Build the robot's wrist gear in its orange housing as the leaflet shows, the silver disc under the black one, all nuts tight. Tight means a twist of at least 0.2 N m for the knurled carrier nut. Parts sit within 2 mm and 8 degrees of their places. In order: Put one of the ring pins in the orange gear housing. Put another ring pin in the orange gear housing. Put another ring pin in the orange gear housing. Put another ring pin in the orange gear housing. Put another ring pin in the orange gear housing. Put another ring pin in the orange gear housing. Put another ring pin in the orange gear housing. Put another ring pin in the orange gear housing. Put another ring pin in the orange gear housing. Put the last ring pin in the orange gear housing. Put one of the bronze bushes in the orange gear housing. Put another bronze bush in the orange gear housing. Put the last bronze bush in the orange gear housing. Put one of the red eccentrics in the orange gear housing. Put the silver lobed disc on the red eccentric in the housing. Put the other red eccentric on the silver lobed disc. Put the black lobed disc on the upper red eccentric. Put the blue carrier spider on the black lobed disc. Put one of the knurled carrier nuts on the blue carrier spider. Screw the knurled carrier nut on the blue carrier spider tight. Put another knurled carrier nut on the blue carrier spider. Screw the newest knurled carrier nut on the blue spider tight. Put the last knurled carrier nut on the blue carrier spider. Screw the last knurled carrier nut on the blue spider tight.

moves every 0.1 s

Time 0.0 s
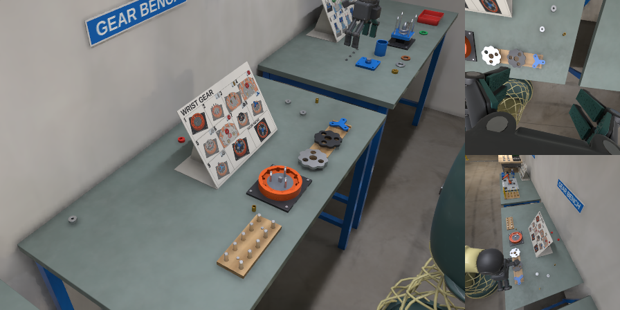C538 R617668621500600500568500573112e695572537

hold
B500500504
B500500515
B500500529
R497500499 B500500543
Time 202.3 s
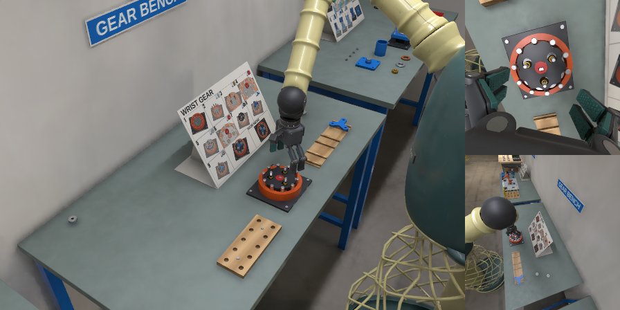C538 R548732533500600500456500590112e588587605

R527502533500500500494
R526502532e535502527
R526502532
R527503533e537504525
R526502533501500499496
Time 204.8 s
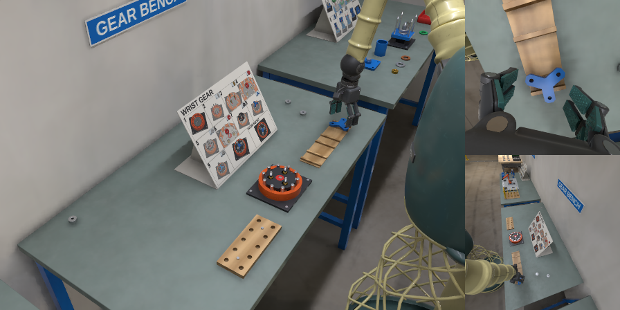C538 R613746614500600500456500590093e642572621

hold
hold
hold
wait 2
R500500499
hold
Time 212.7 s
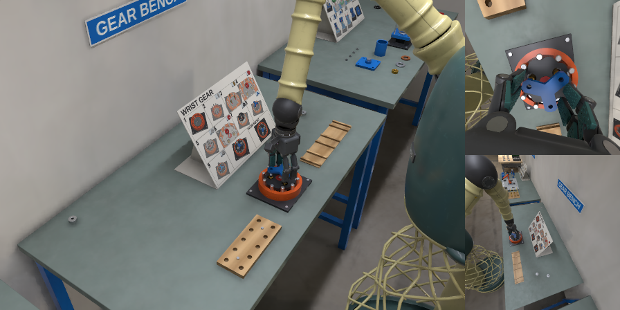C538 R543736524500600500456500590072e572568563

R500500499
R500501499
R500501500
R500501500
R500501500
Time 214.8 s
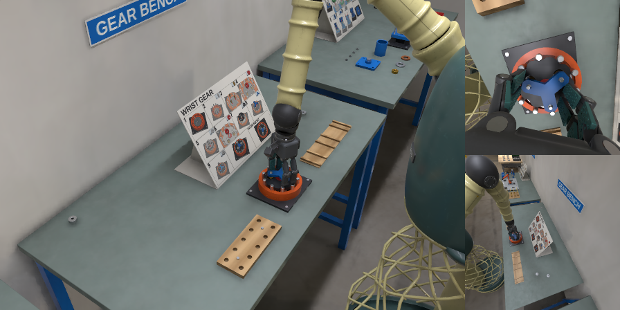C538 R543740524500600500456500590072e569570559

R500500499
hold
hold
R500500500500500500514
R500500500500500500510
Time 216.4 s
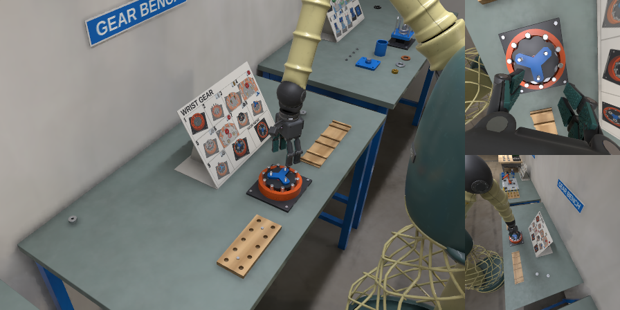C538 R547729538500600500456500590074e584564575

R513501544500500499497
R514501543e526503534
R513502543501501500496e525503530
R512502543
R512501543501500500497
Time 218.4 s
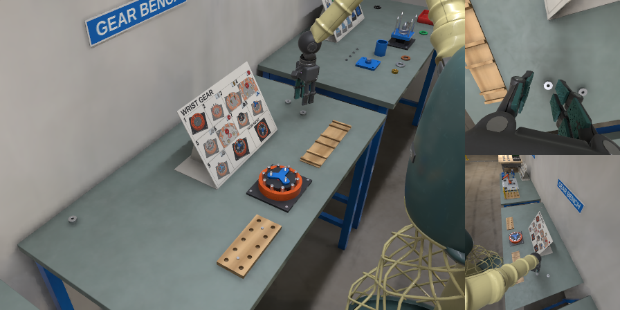C538 R575733634500600499456500590044e654584631

R509525528e502521512
R505530516
R501527505501500500503
R500519499501500500503e489511504
R500511497501500500503
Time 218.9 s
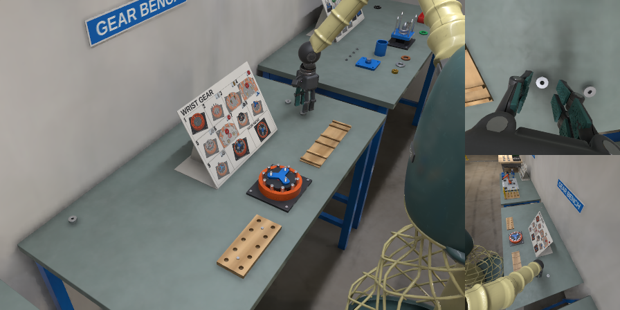C538 R578747640500600500456500590047e651593636

R500504497501500500495
R500500498
hold
hold
hold
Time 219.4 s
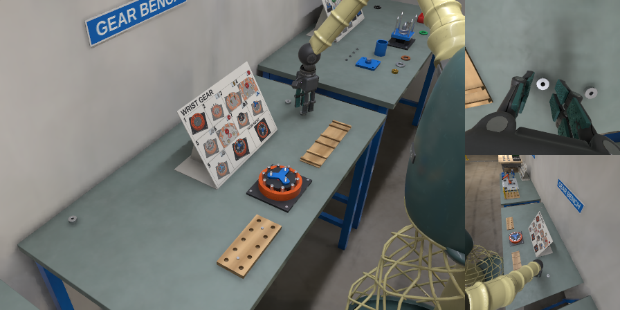C538 R578747640500600500456500590042e650594636

hold
hold
hold
hold
hold
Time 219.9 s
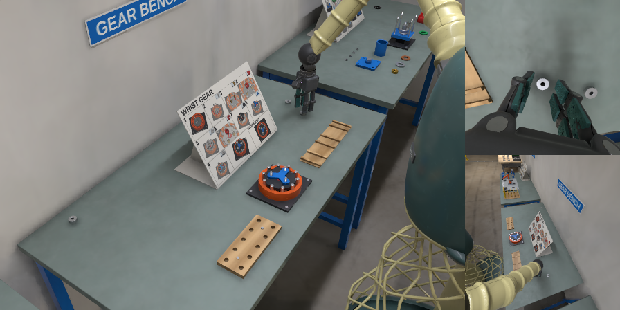C538 R578747640500600500456500590042e650594636

R500501500500500500494
R499503499
R499504499
R499505499
R500505499
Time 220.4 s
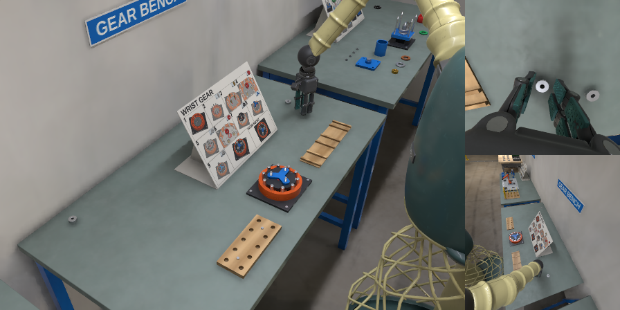C538 R577750640500600500456500590036e649595636

R500505499
R500505499
R500505499
R500504500
R500503500
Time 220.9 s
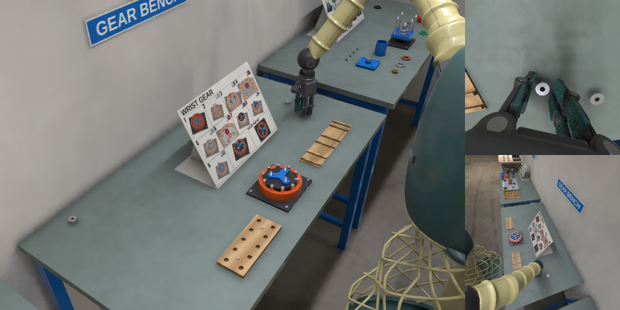C538 R577753640501600500456500590036e647597637

R500503499e502505503
R499502499
hold
R500500499
hold
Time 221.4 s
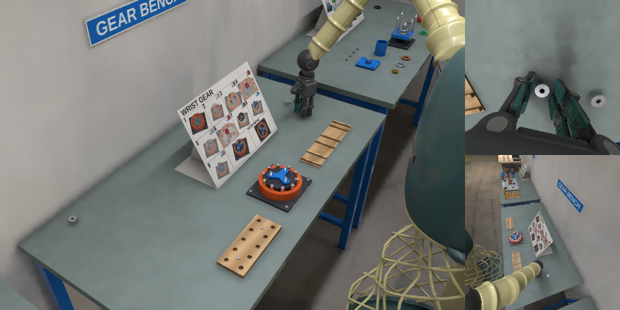C538 R577754640500600500456500590036e647598638

hold
hold
R500499500500500500496
R501499500
R501499500500500500494
hold
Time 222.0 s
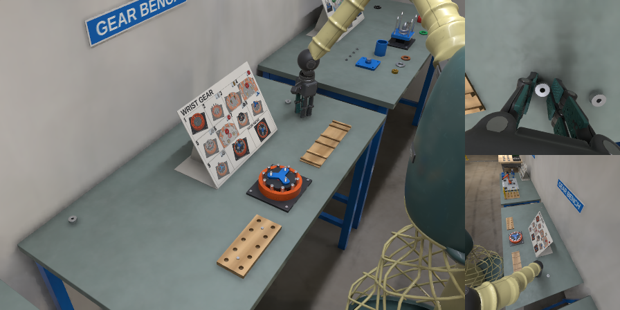C538 R577754640500600500456500590028e647598638

hold
R500500500500500500497
hold
R500499499
R500499499500500500496
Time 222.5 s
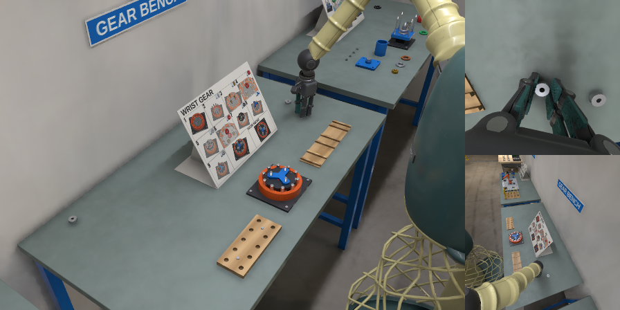C538 R577754640500600500456500590025e647598638

hold
R500499499500500500494
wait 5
R500499499
hold
hold
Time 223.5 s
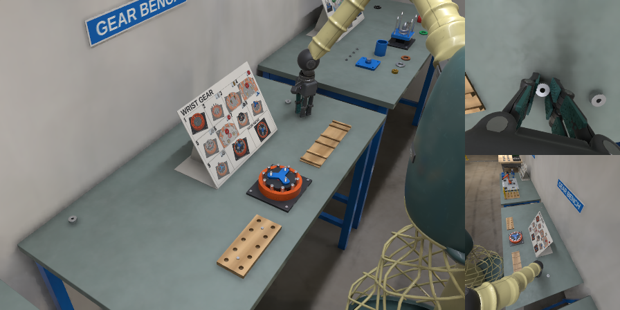C538 R577753640500600500456500590022e648598638

R500493499
R500485499
R500472499
R500461498e518477491
R500456496
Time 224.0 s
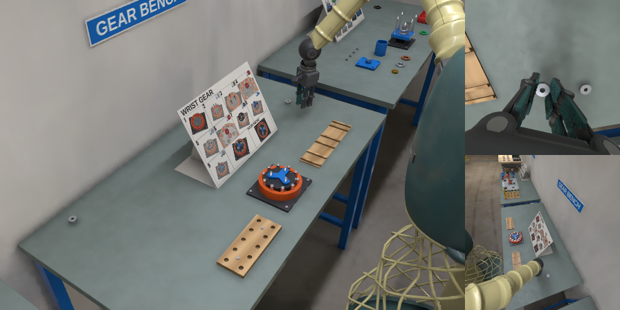C538 R577740639500600500456500590022e653591635

R498457492e503464480
R494466481
R490477468
R488488459
R488495457
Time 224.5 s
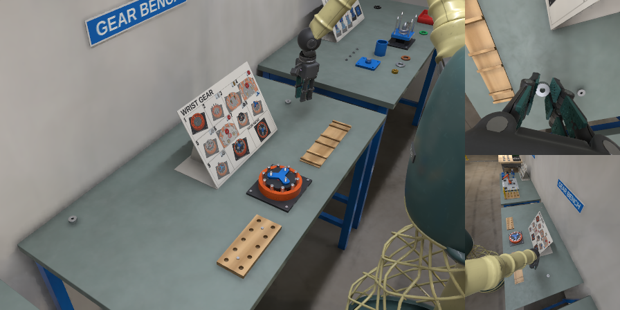C538 R573727625501600501456500590022e648575625

R488500456e472488486
R488501456
R488500456e471490484
R488499456
R488499455e469490480
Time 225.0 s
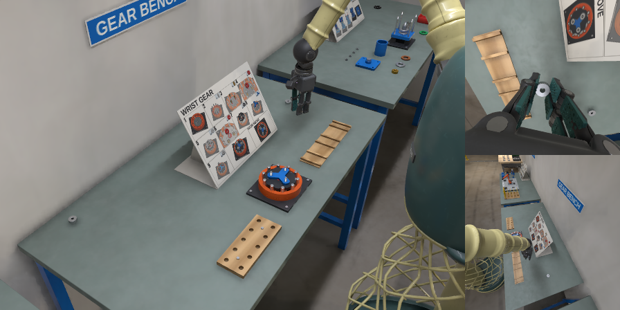C538 R566727601501600501456500590022e630568615

R488500456
R488500457e469492478
R488500456
R488500457e469493473
R488499457
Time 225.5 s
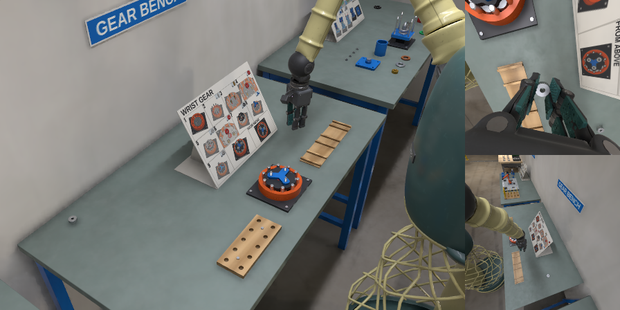C538 R560727578501600501456500590022e611563600

R488499456e471494471
R489499456
R489500457e471495469
R488500457
R488500457e475497468
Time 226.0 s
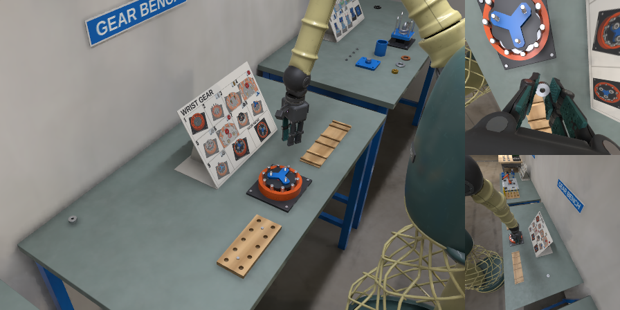C538 R553727554501600501456500590022e594559581

R488500457
R488501457e478500468
R489502459
R491509469
R494515480
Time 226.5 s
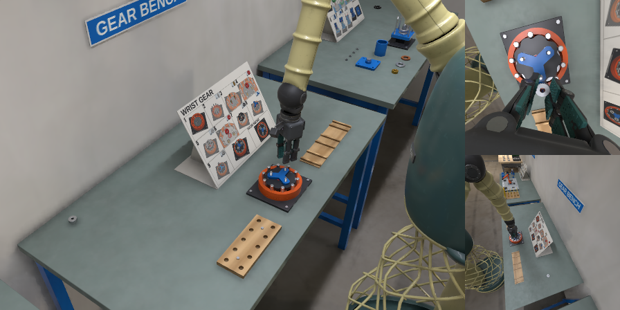C538 R547730534501600501456500590022e581560562

R497515491e483509485
R500511498
hold
R500501500
hold
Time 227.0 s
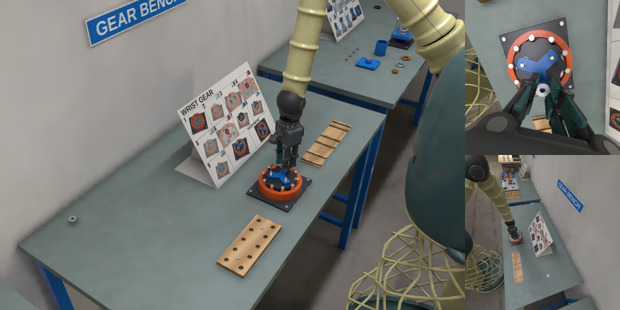C538 R547734532500600500456500590022e576562558

hold
hold
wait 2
R500500500
hold
hold
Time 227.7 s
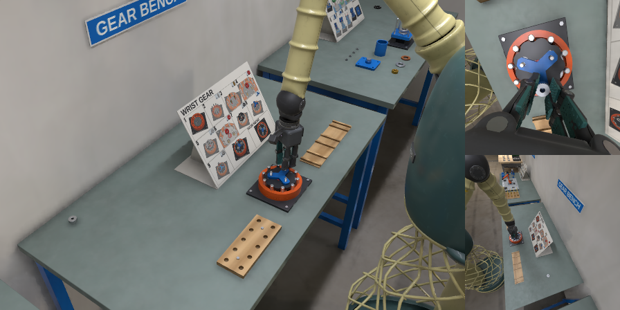C538 R547734532500600500456500590022e575562558

hold
R501500500
R500501500
R500502500
R500502500
R500501500
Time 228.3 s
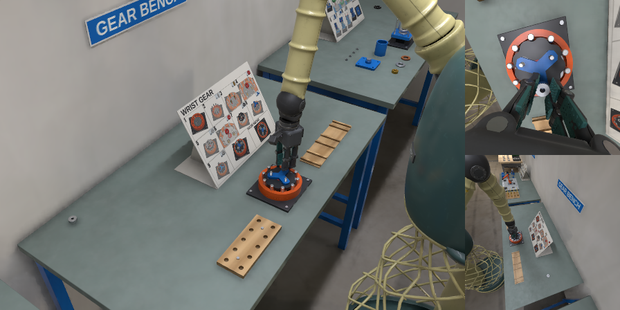C538 R547735533500600500456500590022e575563557

R500501500
hold
hold
R500501500
hold
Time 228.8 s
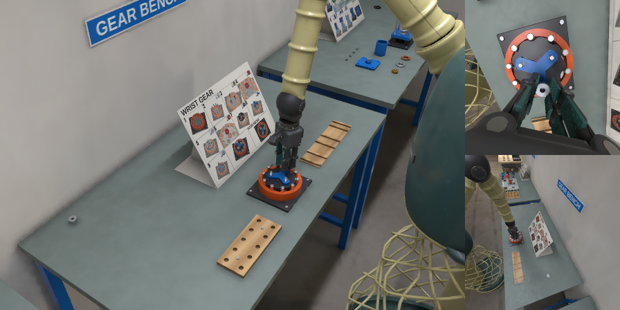C538 R547736533500600500456500590022e574563557

R500501500
hold
R500501500
hold
R500501499
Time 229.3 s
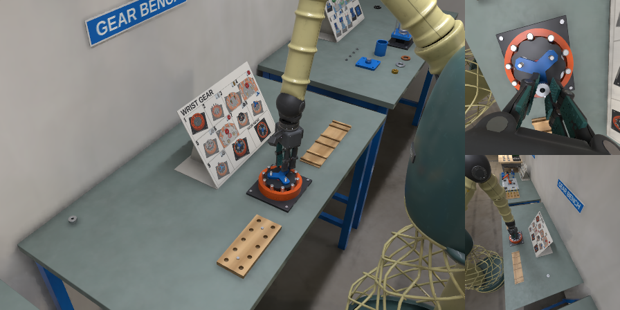C538 R547736533500600500456500590022e574564556

hold
R500501500
hold
R500501500
hold
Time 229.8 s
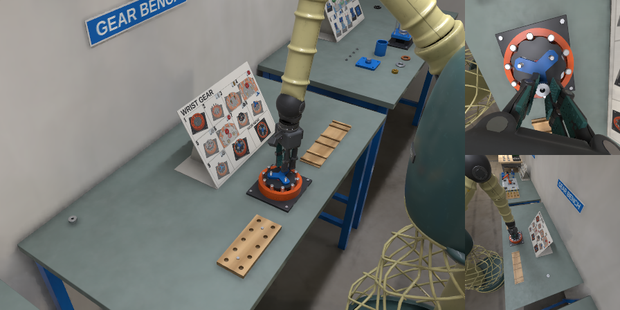C538 R547737533500600500456500590022e573564556

R500501499
hold
hold
R500500500
hold
hold
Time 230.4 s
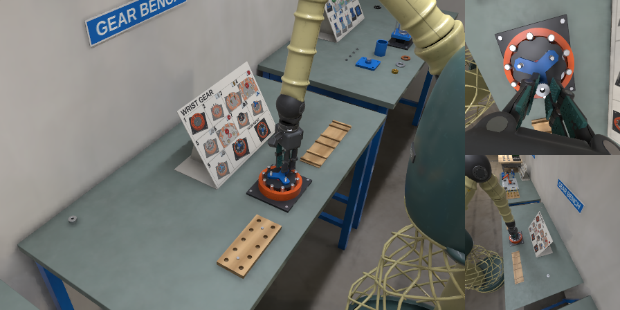C538 R547737533500600500456500590022e573564555

hold
hold
hold
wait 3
R500500500500500500490
hold
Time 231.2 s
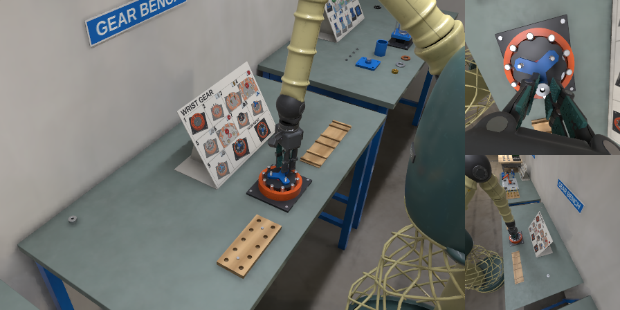C538 R547737533500600500456500590022e572564555

hold
hold
R500499500
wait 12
R500499500500502500500
R500499500500507500500
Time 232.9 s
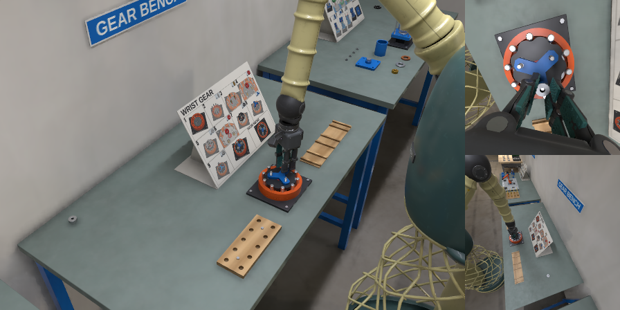C538 R547737533500600500458500591022e572564554

R500499500500513500500
R500499500500515500500
R500499500500515500500
R500499500500515500500
R500499500500516500500
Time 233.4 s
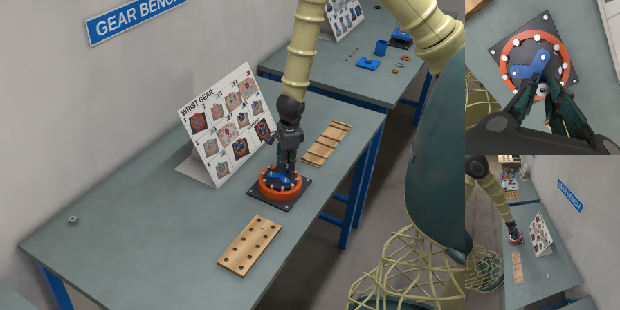C538 R547737533500600500485500599022e572563549

R500499500500516500500
R500499500500515500500
R500499500500515500500
R500499500500515500500
R500499500501515500500
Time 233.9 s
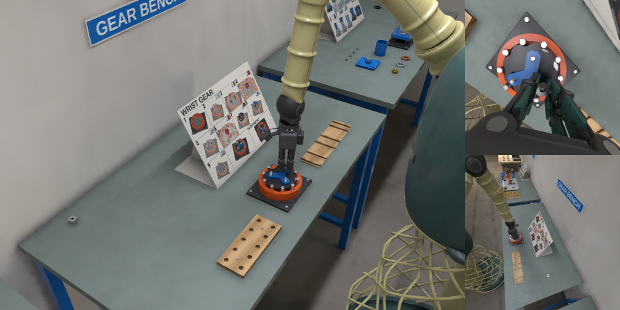C538 R547737533500600500514500599022e571563545

R500499500501515500500
R500499500500515500500
R500499500500515500500
R500499500500515500500
R500499500500515500500
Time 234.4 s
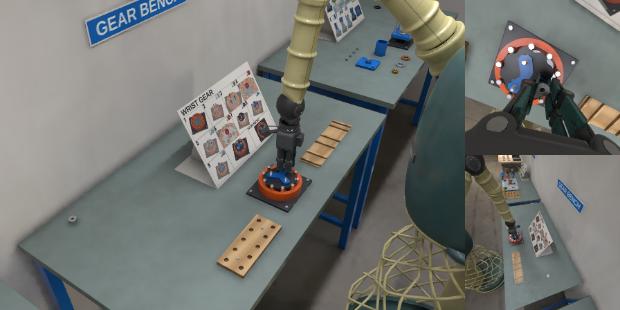C538 R547737533500600500542500591022e570562541

R500499500501515500500
R500499500501514500500
R500499500500508500500
hold
hold
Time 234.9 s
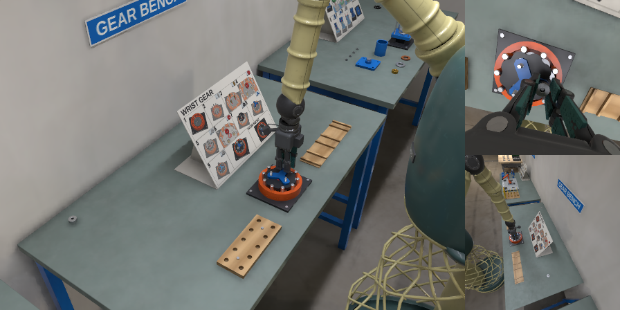C538 R547737533500600500556500583022e570562539

R500499500500503500500
R500499500500515500500
R500499500500527500500
R500499500501532500500
R500499500501533500500
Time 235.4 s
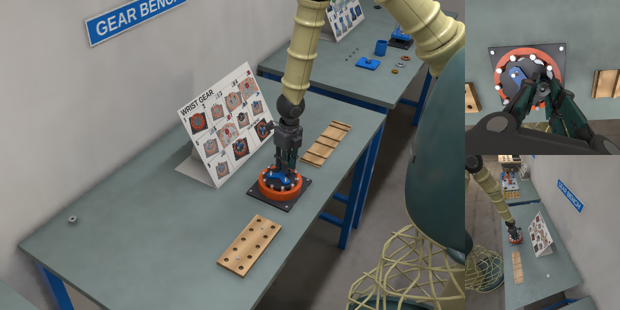C538 R547738533500600500584500554022e570562536

R500499500500533500500
R500499500500533500500
R500499500501532500500
R500499500501532500500
R500499500500532500500
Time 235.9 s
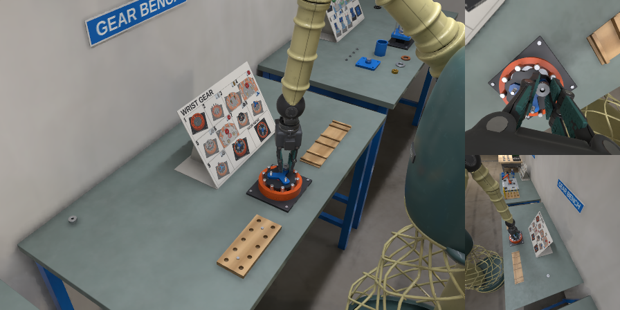C538 R547738533500600500600500494022e569562531

R500499500500533500500
R500499500501533500500
R500499501501533500500
R500499501500533500500
R500499501500533500500
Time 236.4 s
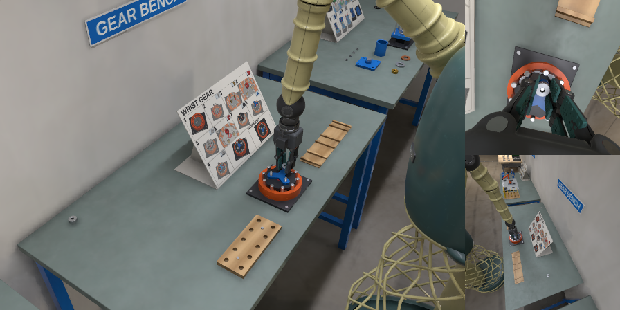C538 R547738533500600500577499436022e569562527

R500499500501533500500
R500499500501533500500
R500499500500534500500
R500499500500534500500
R500499500501535500500
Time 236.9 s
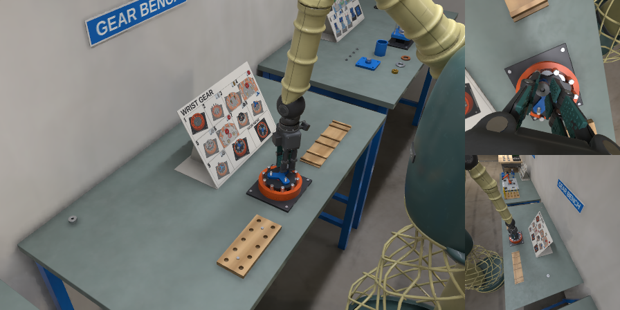C538 R547738533500600499524499403022e568562522

R500499500501536500500
R500499500500536500500
R500499500500535500500
R500499500501535500500
R500499500501534500500
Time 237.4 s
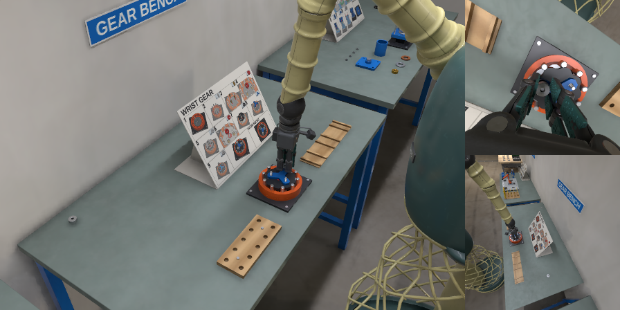C538 R547738533500600500457500410022e567563514

R500499500500524500500
hold
hold
R500500500500500500514
R500500500500500500513
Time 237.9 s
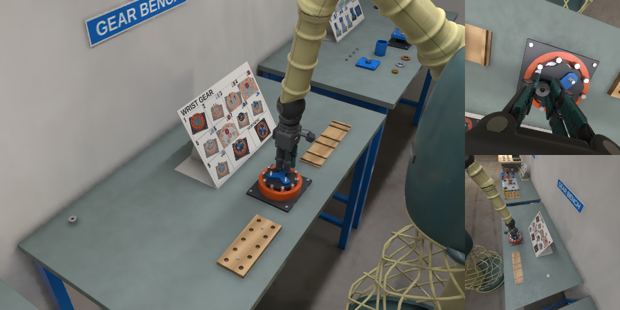C538 R547738533500600499444499417030e567564510

hold
hold
hold
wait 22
Re500499505
Re501498513
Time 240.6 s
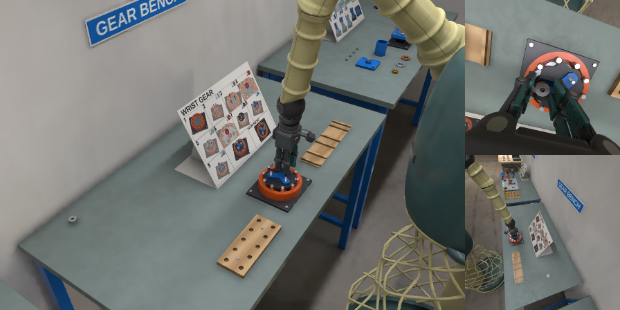C538 R547738533500600499444500417035e567563511

Re501497517
Re501498516
Re501498515
Re501499513
Re501499512
